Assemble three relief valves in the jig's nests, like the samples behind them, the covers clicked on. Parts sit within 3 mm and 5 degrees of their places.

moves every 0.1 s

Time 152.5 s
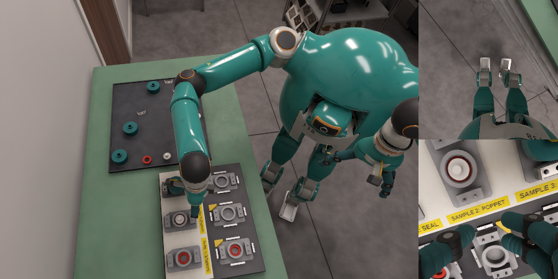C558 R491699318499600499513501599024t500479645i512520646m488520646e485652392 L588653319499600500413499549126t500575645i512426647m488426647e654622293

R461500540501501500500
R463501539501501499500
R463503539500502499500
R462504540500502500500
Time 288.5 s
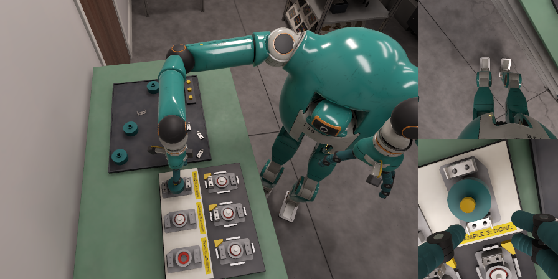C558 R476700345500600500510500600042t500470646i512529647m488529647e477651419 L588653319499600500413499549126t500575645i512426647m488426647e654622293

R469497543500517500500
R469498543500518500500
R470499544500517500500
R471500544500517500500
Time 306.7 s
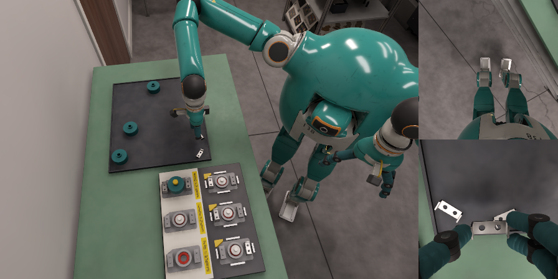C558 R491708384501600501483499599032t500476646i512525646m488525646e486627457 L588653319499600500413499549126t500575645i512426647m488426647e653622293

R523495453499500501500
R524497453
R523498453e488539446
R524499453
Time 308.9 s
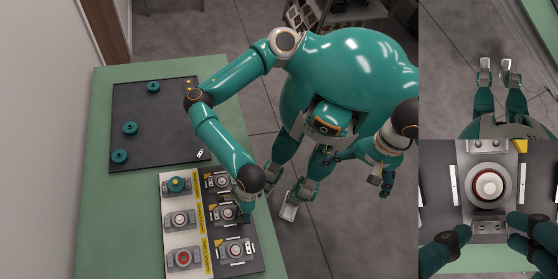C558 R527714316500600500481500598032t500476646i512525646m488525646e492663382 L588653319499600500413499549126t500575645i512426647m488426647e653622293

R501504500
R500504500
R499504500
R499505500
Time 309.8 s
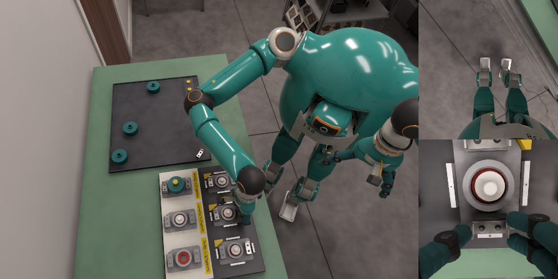C558 R527717317500600500481500598032t500476646i512525646m488525646e493664383 L588653319499600500413499549126t500575645i512426647m488426647e653622293

Rt500499500i500499500m500499500
Rt500498500i500502500m500502500
R500499500t500497500i500503500m500503500
R500494500t500496500i500505500m500505500
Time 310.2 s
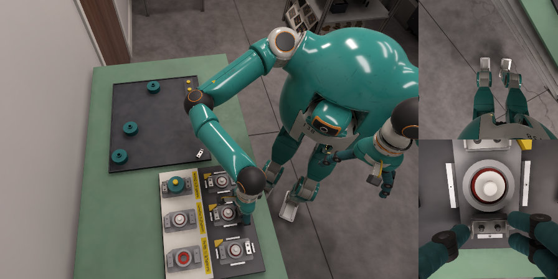C558 R527717317500600500481500598036t500474646i512526647m488527647e493665383 L588653319499600500413499549126t500575645i512426647m488426647e653622293

R499488502500499500500t500495500i500503500m500503500
R496483509m500501500
R492481519500498500500t500498499
R487484531500496500500
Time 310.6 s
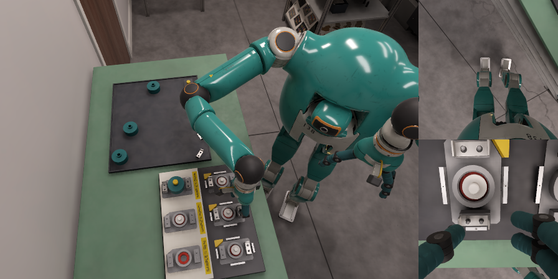C558 R525710322500600499479500598042t500469646i512529647m488529647e490661386 L588653319499600500413499549126t500575645i512426647m488426647e653622293

R482489541500494500500
R480492546500493499500
R480494547501493499500
R480496547501494500500
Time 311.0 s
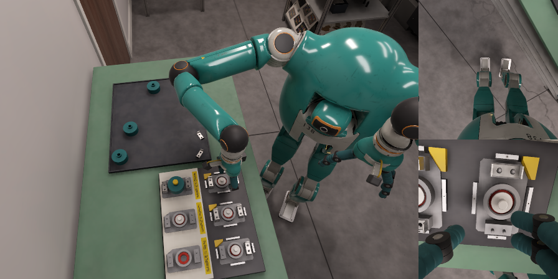C558 R516706343500600499469501595043t500469645i512529647m488529647e480657405 L588653319499600500413499549126t500575645i512426647m488426647e653622293

R480498546501494500500t500501500
R481500546501493500500
R480501547501493500500
R480502547501493500500
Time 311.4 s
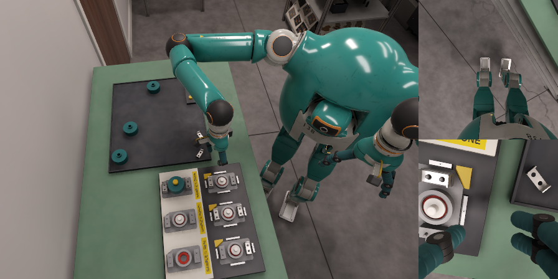C558 R507706363500600500460500591042t500470645i512529647m488529647e477650429 L588653319499600500413499549126t500575645i512426647m488426647e653622293

R480503547501493500500
R480505546500494499500
R481507546500494499500
R482510543501493500500
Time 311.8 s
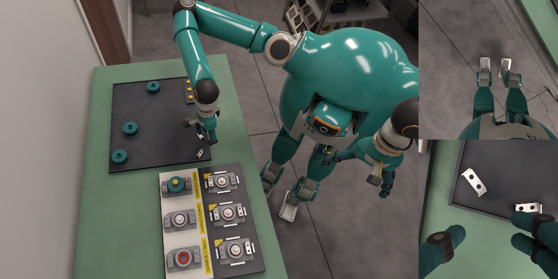C558 R498709384500600499451501587042t500470645i512529647m488529647e482634453 L588653319499600500413499549126t500575645i512426647m488426647e653622293

R484512537501493500500
R489513526500495500500
R493512516500497500500
R496508508
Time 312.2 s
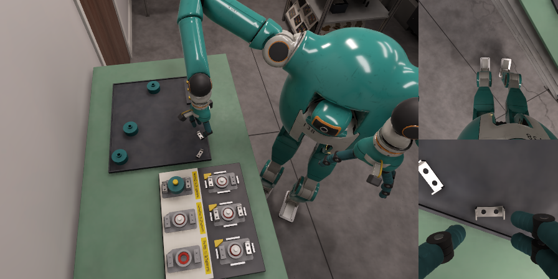C558 R494714394500600500445500583042t500470645i512529647m488529647e489622460 L588653319499600500413499549126t500575645i512426647m488426647e653622293

hold
hold
hold
R500506498500501500500
R500513497500502500500
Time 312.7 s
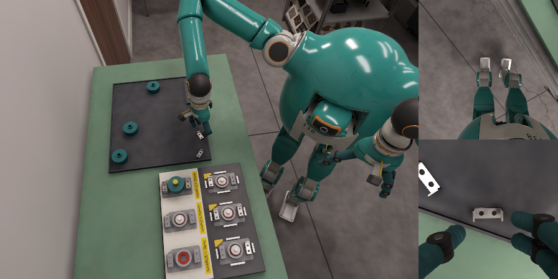C558 R493716394500600500445500584042t500470645i512529647m488529647e488622460 L588653319499600500413499549126t500575645i512426647m488426647e653622293

R500518499
R500520500500501501500
R500515500
R500508500
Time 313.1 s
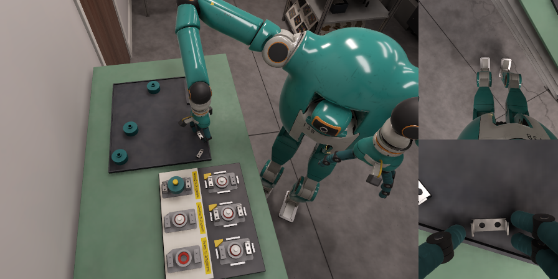C558 R493723394500600500447500585042t500470645i512529647m488529647e486628459 L588653319499600500413499549126t500575645i512426647m488426647e653622293

R499502500500500500500
hold
hold
Rt500504500i500496500m500496500
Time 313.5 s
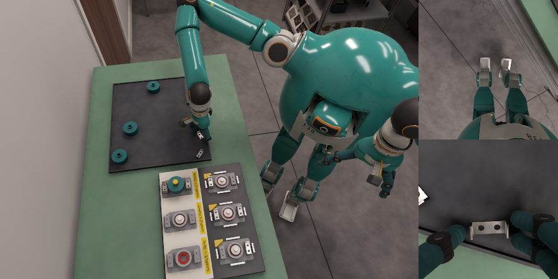C558 R493724394500600500447500585042t500470645i512529647m488529647e485629458 L588653319499600500413499549126t500575645i512426647m488426647e653622293

R501500499i500495500m500495500
Rt500504500i500495500m500495500
Rt500504500i500495500m500495500
Rt500504500i500495500m500495500
Rt500501500i500499500m500499500
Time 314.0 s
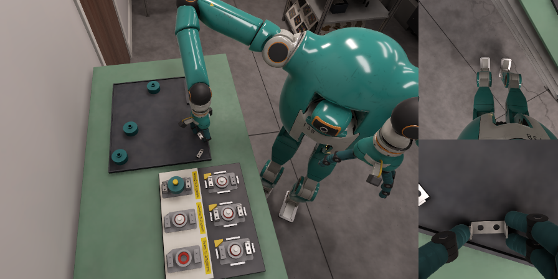C558 R493724393500600500447500585032t500475645i512523647m488524647e485629458 L588653319499600500413499549126t500575645i512426647m488426647e653622293

Rm500499499
Rt500501499
hold
Rt500503500i500498500m500498500
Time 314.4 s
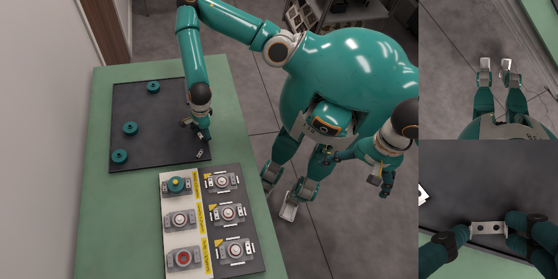C558 R493724393500600500447500585032t500474645i512524647m488524646e485629458 L588653319499600500413499549126t500575645i512426647m488426647e653622293

hold
hold
hold
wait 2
R500497501
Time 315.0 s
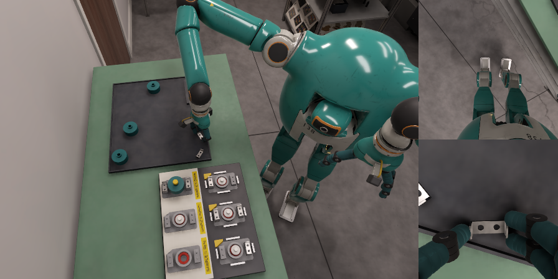C558 R493724393500600500447500585032t500475646i512523647m488524647e485629458 L588653319499600500413499549126t500575645i512426647m488426647e653622293

R500493501
R500488500
R500485500
R501484500
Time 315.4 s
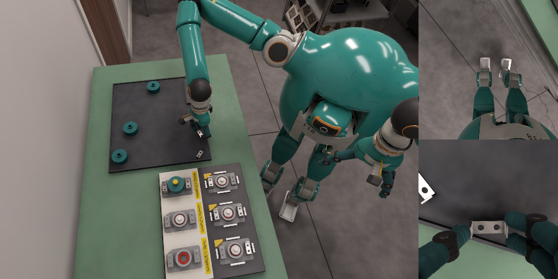C558 R493719393500600500447500585032t500475646i512523647m488524647e487625459 L588653319499600500413499549126t500575645i512426647m488426647e653622293

R500485500
R500491500
hold
hold
hold
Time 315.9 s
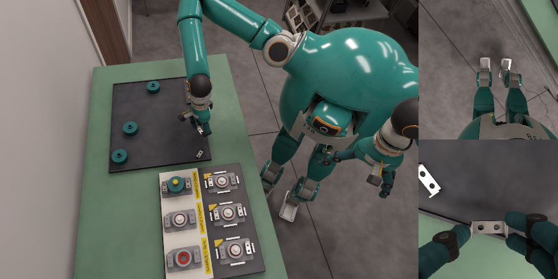C558 R493715394500600500447500585032t500475646i512523647m488524647e488622460 L588653319499600500413499549126t500575645i512426647m488426647e653622293

R503492495500501500500
R507485487500503500500
R514484476500506500500
R519486467500508500500
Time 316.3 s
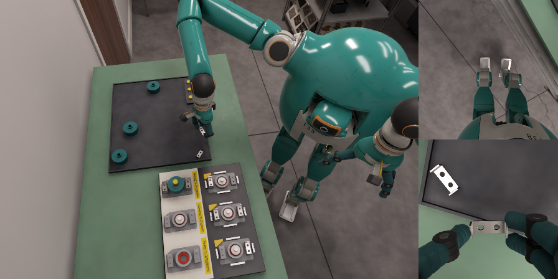C558 R497710388500600500451500587032t500475646i512523647m488524647e486627458 L588653319499600500413499549126t500575645i512426647m488426647e653622293

R522489461500508500500e478542464 Le500500500
R523493458500508500500
R524496457500508500500
R525500458500508500500
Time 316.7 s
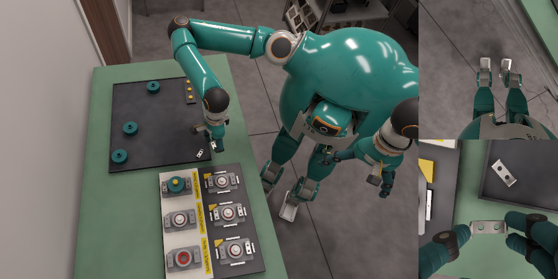C558 R507706370500600500462500593032t500475646i512523647m488524647e477646438 L588653319499600500413500549126t500575645i512426647m488426647e653622293

R525503458500508500500
R524505459500508500500
R522508462499508500500
R519512467499508500500
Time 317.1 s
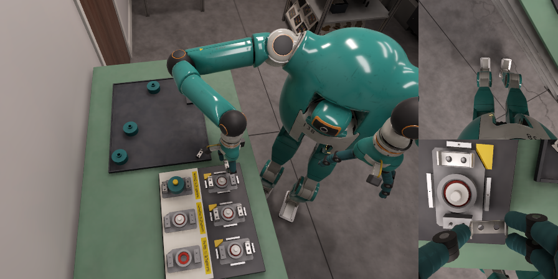C558 R518709352500600501474499597032t500475646i512523647m488524647e478658415 L588653319499600500413500549126t500575645i512426647m488426647e653622293

R514514477499506500500
R508513486499504500500
R503508494
R501503499500501500500
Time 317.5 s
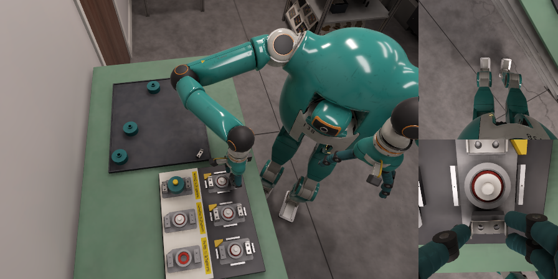C558 R522714345500600500480500598032t500475646i512523647m488524647e481663407 L588653319499600500413499549126t500575645i512426647m488426647e653622293

hold
hold
R501500500
R502501500499500500500
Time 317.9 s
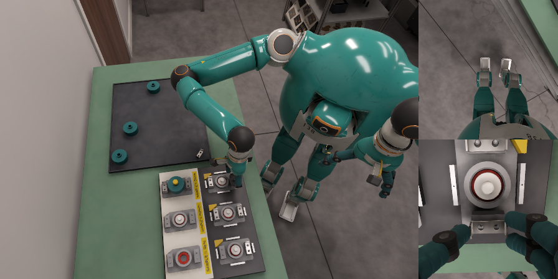C558 R523714345500600500481500598032t500475646i512523647m488524647e481663407 L588653319499600500413499549126t500575645i512426647m488426647e653622293

R501503500
R500504500
R500504500
R500504500
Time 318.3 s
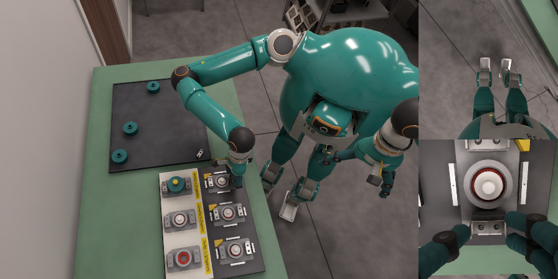C558 R523716345500600499481501598032t500475646i512523647m488524647e481663407 L588653319499600500413499549126t500575645i512426647m488426647e653622293

R500504500
R500504500
R500503500
hold
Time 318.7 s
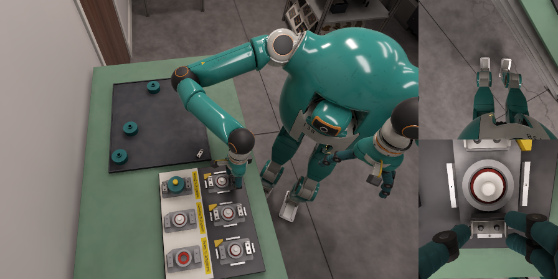C558 R523717345500600500481500598032t500475646i512523647m488524647e481664407 L588653319499600500413499549126t500575645i512426647m488426647e653622293

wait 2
R500500500t500501500m500499500
R500501500t500501500i500499500m500499500
Rt500498500i500502500m500502500
R500499500t500497500i500503500m500503500
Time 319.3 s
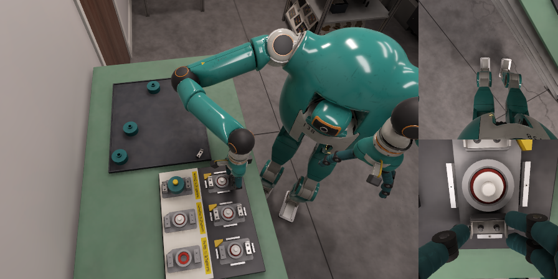C558 R523717345500600500481500598034t500474646i512524647m488525647e481664407 L588653319499600500413499549126t500575645i512426647m488426647e653622293

R500493500t500496500i500505500m500505500
R499486501t500496500i500506500
R493481507500504500500i500504500
R485478515500508500500t500499499i500502499
